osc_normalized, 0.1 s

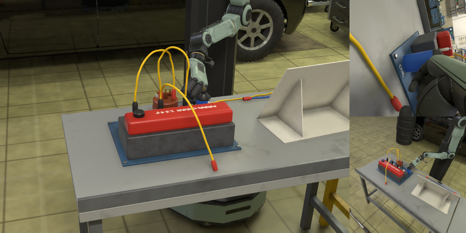R 369 -335 35, 4 -58 -81, 100 2 3, 18, tips 22 30 129, 23 83 130, 7 52 89, -13 48 80. Base. Camera 1935 -1005 843, -83 33 -46, 36 93 2

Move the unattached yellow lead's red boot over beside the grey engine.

[0.002, -0.008, -0.028, 0.006, -0.004, 0.007, 0.70, 0.000, 0.008, 0.002, 0.001, -0.006, 0.000, 0.000, 0.000, 0.000, 0.000, 0.000, 0.000, 0.000, 0.000, 0.000]
